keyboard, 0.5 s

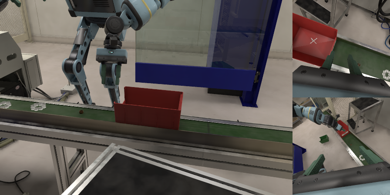R -475 86 1061, 71 60 -37, -54 12 -83, 110. L -129 349 837, -4 88 -48, -100 -1 7, 42. Camera 912, 1 44 90, 100 -2 0

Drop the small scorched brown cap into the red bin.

L> a86 f63 w40 k2 e8
